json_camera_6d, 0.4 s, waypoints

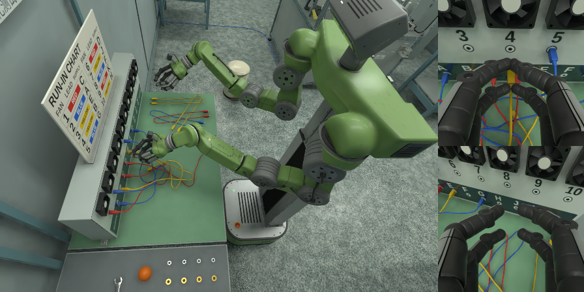R -282 -298 1043, -82 54 21, -40 -78 47, 15, tips 18 -15 147, 18 16 147, -18 16 147, -18 -16 147. L -325 30 877, -91 28 32, -6 -83 56, 0, tips 18 3 146, 18 -5 148, -18 -7 146, -18 8 146. Base. Camera 941, 11 -56 -82
{"right": {"position": [-0.282, -0.298, 1.043], "rotation": [-0.420, -0.304, -0.855, -0.399, -0.784, 0.475], "gripper": 0.015, "thumb": [0.018, -0.015, 0.147], "index": [0.018, 0.016, 0.147], "middle": [-0.018, 0.016, 0.147], "ring": [-0.018, -0.016, 0.147]}, "left": {"position": [-0.325, 0.030, 0.877], "rotation": [-0.420, -0.483, -0.768, -0.061, -0.829, 0.555], "gripper": 0.000, "thumb": [0.018, 0.003, 0.146], "index": [0.018, -0.005, 0.148], "middle": [-0.018, -0.007, 0.146], "ring": [-0.018, 0.008, 0.146]}, "base": [0.000, 0.000, 0.000]}

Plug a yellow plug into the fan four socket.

{"right": {"position": [-0.282, -0.298, 1.043], "rotation": [-0.418, -0.304, -0.856, -0.398, -0.786, 0.474], "gripper": 0.015, "thumb": [0.018, -0.016, 0.147], "index": [0.018, 0.016, 0.147], "middle": [-0.018, 0.016, 0.147], "ring": [-0.018, -0.016, 0.147]}, "left": {"position": [-0.340, 0.030, 0.874], "rotation": [-0.453, -0.469, -0.758, -0.070, -0.829, 0.555], "gripper": 0.000, "thumb": [0.018, -0.030, 0.122], "index": [0.018, 0.042, 0.106], "middle": [-0.018, 0.035, 0.111], "ring": [-0.018, -0.034, 0.112]}, "base": [0.000, 0.000, 0.000]}
